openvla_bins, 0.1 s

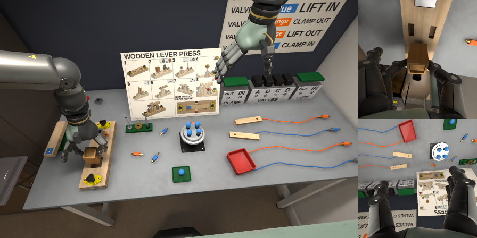R 189 -137 513, 0 62 79, -100 7 -6, 126, tips 0 -75 145, 23 74 147, 0 74 147, -23 74 147. L -315 121 623, -7 79 61, 99 -1 13, 33, tips 0 26 144, 23 -78 145, 0 -24 146, -23 -79 145. Base. Camera 661, 0 -62 -79

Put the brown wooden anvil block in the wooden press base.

128 128 128 128 128 128 255 128 128 128 128 128 128 128 128 128 128 128 128 128 131 128 128 128 129 37 128 128 128 128 128 128 128 128 128 128 128 128 128 128 128
